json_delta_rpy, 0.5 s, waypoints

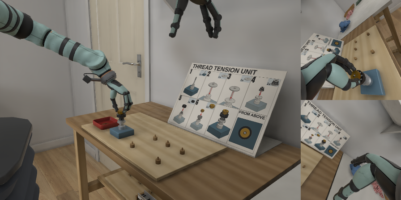R 510 37 382, 0 0 -100, 100 0 0, 81, tips 13 -10 103, 18 89 104, 3 89 105. L 428 415 114, 2 1 -100, -76 65 -1, 19, tips 14 -22 104, 20 -54 105, 5 -53 105. Base. Camera 234 -437 367, 33 91 -24, 94 -35 -1

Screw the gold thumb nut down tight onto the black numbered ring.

{"right": {"position": {"x": 0.3, "y": -0.2, "z": -0.7}, "rotation": {"roll": -0.1, "pitch": -0.1, "yaw": 0.0}}, "left": {"rotation": {"roll": -0.5, "pitch": -0.1, "yaw": -41.4}, "grip": 0.05, "thumb": {"thumb_x": -0.6, "thumb_y": -11.8, "thumb_z": -3.1}, "index": {"index_x": -1.3, "index_y": 6.4, "index_z": -1.8}, "middle": {"middle_x": -0.1, "middle_y": 4.7, "middle_z": -2.6}}, "base": {"forward": 0.5, "left": 0.4, "turn_left": 0.0}}
